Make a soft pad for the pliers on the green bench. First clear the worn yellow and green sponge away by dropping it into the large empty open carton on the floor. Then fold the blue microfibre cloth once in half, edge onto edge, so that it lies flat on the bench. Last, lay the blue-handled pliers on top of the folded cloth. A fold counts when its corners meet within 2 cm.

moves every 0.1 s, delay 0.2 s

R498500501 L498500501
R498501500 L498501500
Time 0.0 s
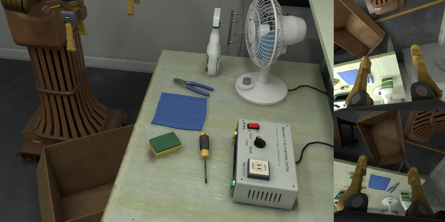C541 R422660525498600501518500598100e367566567 L463675622500600500518500598100e445608696

R498506500e517513495 L498507500e504516494
R498514500e517521495 L498515500e504524494
R499523500e518528494 L498523501e504532495
R499529500e519531493 L499529501e505536495
R499530500e519531493 L499530501e505537495
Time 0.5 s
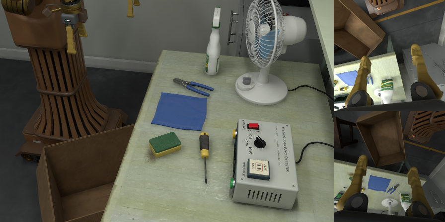C541 R422664525498600501518500598100e367569566 L463679622500600500518500598100e445610696

R498527500e518531494 L499527500e504535494
R498524500e517530495 L498524500e503533494
R498524500e517530495 L498524500e504533494
R498523500e516530496 L498524500e504533495
R498523500e516530496 L499524500e504534495
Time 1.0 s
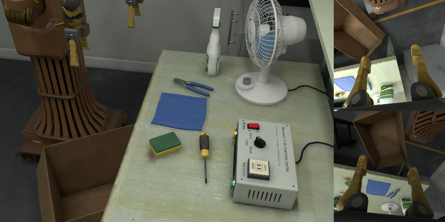C541 R422676525498600501518500598100e368580566 L463691622500600500517500598100e445622696

R498523500e516530496 L498523500e503534495
R499523500e516530496 L498523501e503533495
R499521500e515530496 L498520501e503532495
R499514501e514525497 L499514501e502527495
hold
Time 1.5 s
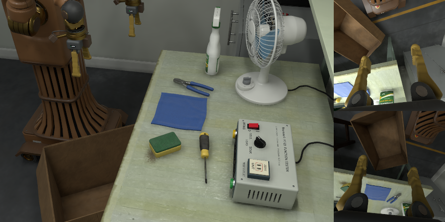C541 R422687525498600501518500598100e368592566 L463702622500600500518500598100e445634696

R498501500
hold
hold
hold
hold
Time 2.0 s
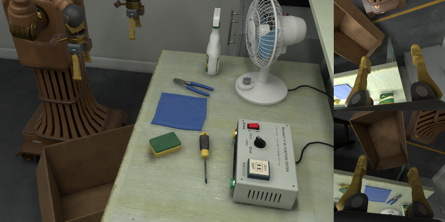C541 R422690525498600501518500598100e367597566 L463705622500600500517500598100e445638696

R509501492498504497500
R521503483497508495500
R534505473495512492500
R541506468494515490500
R545507466493517489500
R548507465492517489500
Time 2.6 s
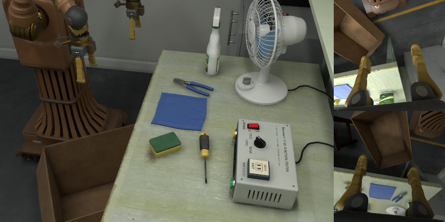C541 R428691520503600498525502597100e372598564 L463705622500600500518500598100e445638696

R549507464492517488500
R548507464492517488500
R547507463493517488500
R547508463493517488500
R546508464492517488500
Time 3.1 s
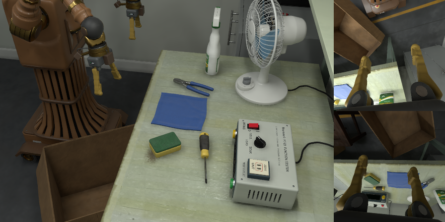C541 R450694504516597484550506586100e387605559 L463705622500600500517500598100e445638696

R545507465492517488500
R545505466492517488500
R545506465492516488500
R546506465492517488500
R545506466492516489500
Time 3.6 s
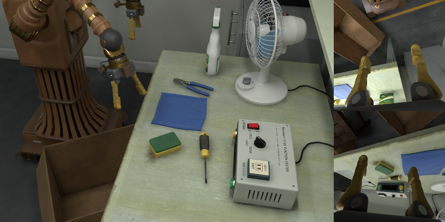C541 R471698488526591468572504570100e403618555 L463705622500600500517500598100e445638696

R540506472493515490500
R531505478494512491500
R518503488
hold
R499499500
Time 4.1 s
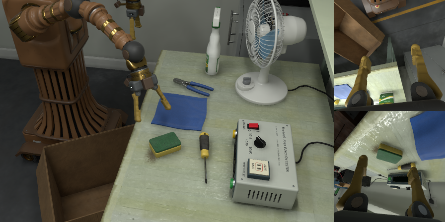C541 R490701473529583453586499551100e417638551 L463705622500600500517500598100e445638696

hold
hold
hold
hold
hold
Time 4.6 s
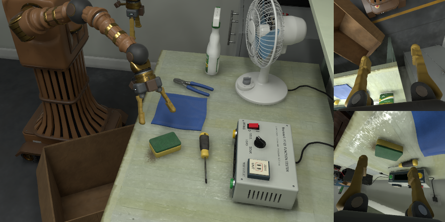C541 R492701472530582451587497549100e418641550 L463705622500600500518500598100e445638696

R496498502
hold
hold
hold
hold
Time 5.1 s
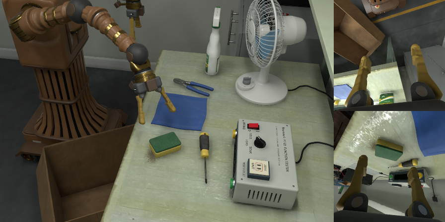C541 R492701472530582451587497549100e418641551 L463705622500600500517500598100e445638696

hold
hold
hold
R498507497493501497500
R500514493487502494500
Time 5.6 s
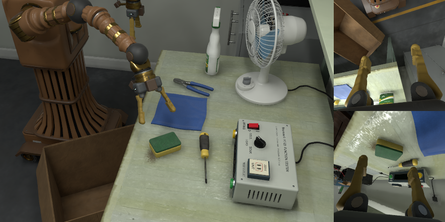C541 R492701472530582451587497549100e418640551 L463705622500600500518500598100e445638696

R502520490482503492500
R504520489482503492500
R504520489485502493500
R504519489490501495500
R503519488494501497500
